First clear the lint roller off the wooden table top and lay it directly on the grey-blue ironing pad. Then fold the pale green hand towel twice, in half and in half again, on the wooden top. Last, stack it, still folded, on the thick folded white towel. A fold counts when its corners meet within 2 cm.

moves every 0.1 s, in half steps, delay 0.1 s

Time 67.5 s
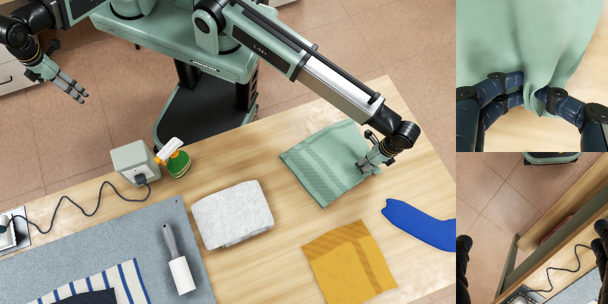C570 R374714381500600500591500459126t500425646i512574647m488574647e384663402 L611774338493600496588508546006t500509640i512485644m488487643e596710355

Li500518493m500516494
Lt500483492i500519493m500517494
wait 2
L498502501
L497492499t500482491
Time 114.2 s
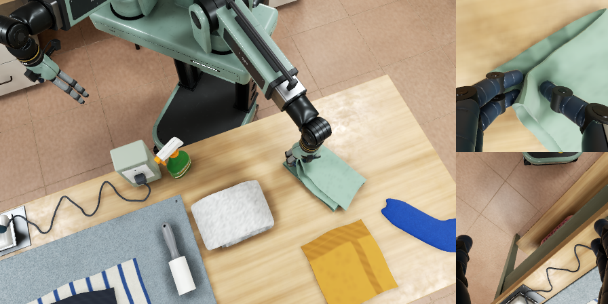C570 R374714381500600500591500459126t500425646i512574647m488574647e384663402 L555769342500600500600500510015t500515644i512483646m488483646e541705362

Lt500479489i500517493m500517493
Li500515494
Lt500481490i500516493m500516494
hold
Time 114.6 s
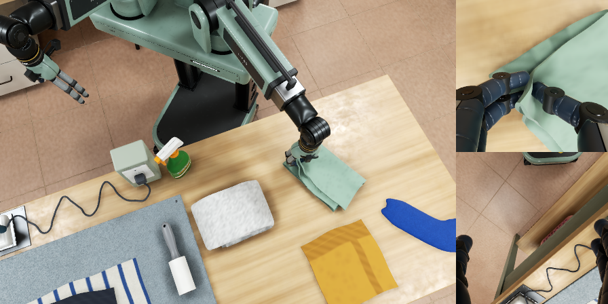C570 R374714381500600500591500459126t500425646i512574647m488574647e384663402 L555769342500600500600500510000t500507642i512490644m488490644e541705362

Lt500481489
Lt500480489i500517493m500517493
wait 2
L496498500502502493500t500479488i500518492m500518492
L494498500501502487500
L489498500502500478500
L488498503502500473500
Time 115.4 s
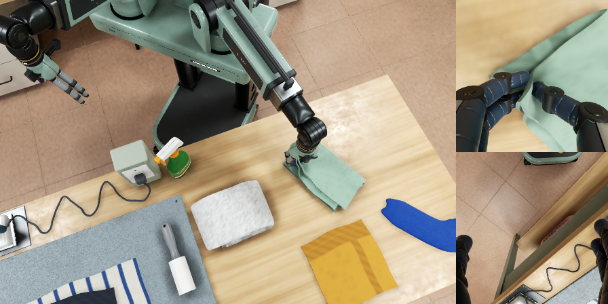C570 R374714381500600500591500459126t500425646i512574647m488574647e384663402 L554769342504600500599496509000t500507642i512490645m488490645e539705362

L486500501505500468500
L484500502506500467500
L484500502510498466500t500478487
L484500502513496467500
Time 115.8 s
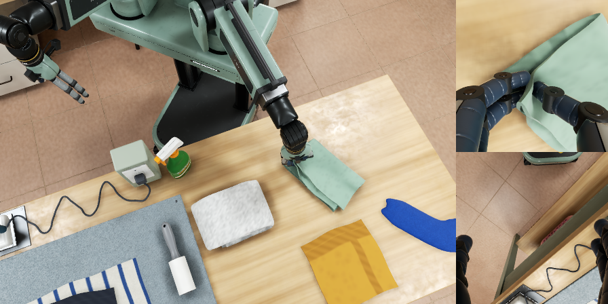C570 R374714381500600500591500459126t500425646i512574647m488574647e384663402 L552770342522597503597478509000t500507643i512491645m488490645e529706362

L486500501513496467500
L486500501512496465500
L486498501510498466500
L486500501509498464500
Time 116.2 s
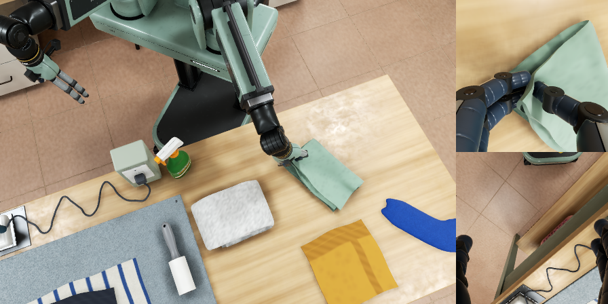C570 R374714381500600500591500459126t500425646i512574647m488574647e384663402 L551770343541591511590458509000t500507643i512491645m488491644e519709360

L486500501506498465500
L487500501505498468500
L490498502502500473500i500517492
L492498501503500480500m500517492
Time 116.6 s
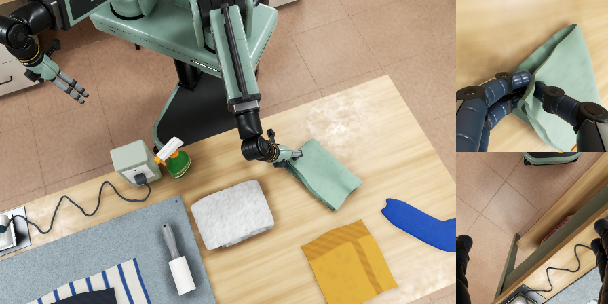C570 R374714381500600500591500459126t500425646i512574647m488574647e384663402 L549770343558580515580441508000t500508643i512491645m488491644e509714358

hold
L496500501500500494500
L498500501
hold
